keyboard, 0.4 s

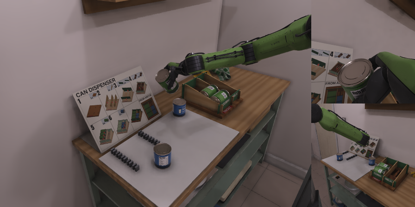R 45 482 1007, -35 90 25, -19 -33 92, 67, tips 15 5 125, 23 87 125, 6 87 125, -10 38 59. Base. Camera 1541, -1 52 86, 100 2 0

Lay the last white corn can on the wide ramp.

> a6 f11 w10 i7 q11 l15 x15
